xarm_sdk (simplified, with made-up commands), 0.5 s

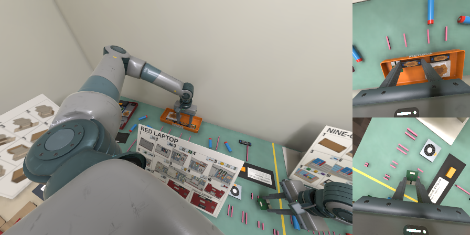R 409 -216 39, -3 14 -99, 76 65 7, 32. L 525 329 37, 0 0 -100, -29 96 0, 69. Base. Head 40 49. Camera 115 51 658, 50 43 -75, 64 -76 0
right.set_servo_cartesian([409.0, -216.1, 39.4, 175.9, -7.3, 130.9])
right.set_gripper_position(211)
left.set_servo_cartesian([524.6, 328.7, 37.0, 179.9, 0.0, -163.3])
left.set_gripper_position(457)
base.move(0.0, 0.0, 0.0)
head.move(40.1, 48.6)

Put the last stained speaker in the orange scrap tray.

right.set_servo_cartesian([408.7, -216.1, 39.5, 175.9, -7.3, 130.9])
right.set_gripper_position(2)
left.set_servo_cartesian([524.9, 329.2, 22.4, 179.9, -0.1, -163.3])
left.set_gripper_position(556)
